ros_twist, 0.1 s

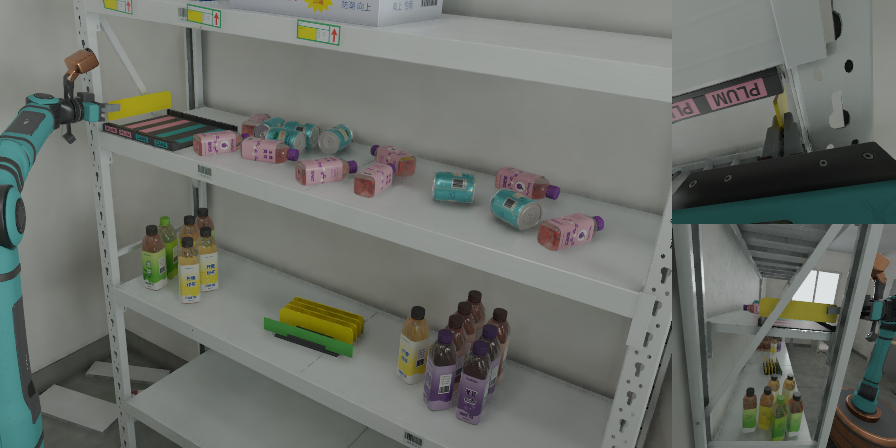R 813 311 574, 97 -21 -10, 21 98 4, 3. Base. Camera -661 -961 1043, 85 33 -40, 38 -92 5

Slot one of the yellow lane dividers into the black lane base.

twist: {linear: {x: 0.000, y: 0.000, z: 0.000}, angular: {x: 0.00, y: 0.00, z: 0.00}}
gripper: {position: 0.000}
cmd_vel: {linear: {x: 0.000, y: 0.000}, angular: {z: 0.00}}
